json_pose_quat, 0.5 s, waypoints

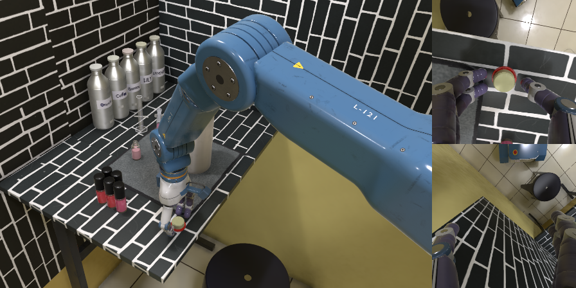R 548 -225 444, 0 0 -100, 0 100 0, 126, tips 0 -75 146, 12 74 147, -12 74 147. L 541 446 18, -2 -4 -100, -79 62 -1, 47, tips 0 33 145, 12 -32 147, -12 -31 146. Camera -39 563 703, 75 -26 -61, -28 -96 7
{"right": {"position": [0.548, -0.225, 0.444], "rotation": [0.001, 0.000, -1.000, 0.000], "gripper": 0.126, "thumb": [0.000, -0.075, 0.146], "index": [0.012, 0.074, 0.147], "middle": [-0.012, 0.074, 0.147]}, "left": {"position": [0.541, 0.446, 0.018], "rotation": [0.018, 0.436, -0.900, 0.013], "gripper": 0.047, "thumb": [0.000, 0.033, 0.145], "index": [0.012, -0.032, 0.147], "middle": [-0.012, -0.031, 0.146]}}

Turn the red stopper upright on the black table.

{"right": {"position": [0.549, -0.225, 0.443]}, "left": {"position": [0.541, 0.446, 0.016], "rotation": [0.020, 0.436, -0.900, 0.012], "gripper": 0.038, "thumb": [0.000, 0.028, 0.145], "index": [0.012, -0.027, 0.147], "middle": [-0.012, -0.027, 0.147]}}
